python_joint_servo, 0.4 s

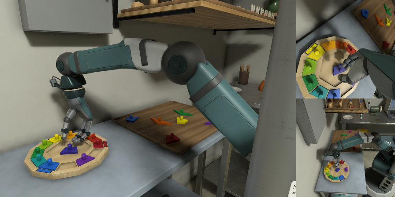R joints -53 37 62 87 110, 397 487 64, -38 44 -82, 39 -73 -57, 24, tips 15 27 125, 24 65 125, 7 67 125. Torso joints 395. Base. Camera -216 356 367, 94 -20 -28, -20 -98 1
arm.servo_j([-0.921, 0.654, 1.089, 1.511, 1.928])
arm.gripper.move(0.024)
arm.move_thumb(0.015, 0.027, 0.125)
arm.move_index(0.024, 0.065, 0.125)
arm.move_middle(0.007, 0.067, 0.125)
torso.move(0.395)
base.move(0.000, 0.000, 0.000)

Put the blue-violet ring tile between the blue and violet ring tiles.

arm.servo_j([-0.906, 0.527, 1.305, 1.175, 1.288])
arm.move_index(0.023, 0.066, 0.125)
arm.move_middle(0.007, 0.066, 0.126)
